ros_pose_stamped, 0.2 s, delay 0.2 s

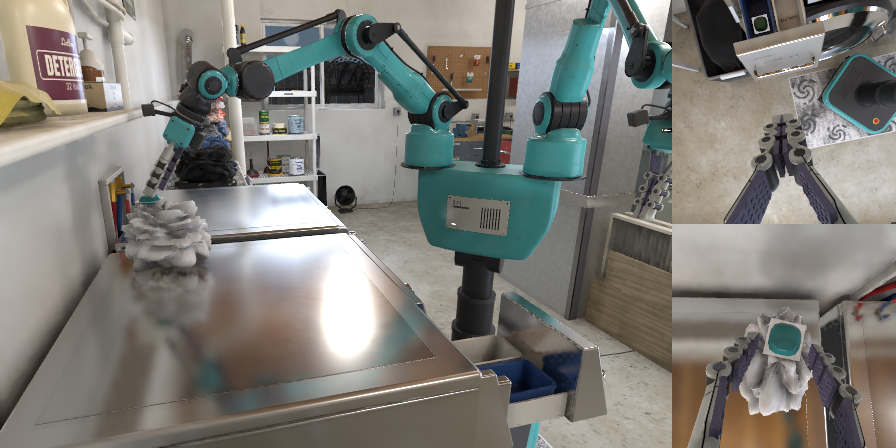R 752 -560 1188, 27 -42 -87, -84 -54 0, 62. L 467 366 1182, 18 -18 -97, -71 -71 0, 0. Camera 1401 271 1385, -83 -48 -28, -50 87 0
right_pose: {position: {x: 0.7522, y: -0.5602, z: 1.1876}, orientation: {x: 0.848, y: -0.462, z: 0.228, w: 0.124}}
right_gripper: {position: 0.0617}
left_pose: {position: {x: 0.4667, y: 0.3657, z: 1.1815}, orientation: {x: 0.916, y: -0.380, z: 0.121, w: 0.050}}
left_gripper: {position: 0.0000}

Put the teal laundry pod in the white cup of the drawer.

right_pose: {position: {x: 0.7560, y: -0.5650, z: 1.1756}, orientation: {x: 0.848, y: -0.462, z: 0.228, w: 0.125}}
right_gripper: {position: 0.0571}
left_pose: {position: {x: 0.4669, y: 0.3659, z: 1.1814}, orientation: {x: 0.916, y: -0.380, z: 0.121, w: 0.050}}
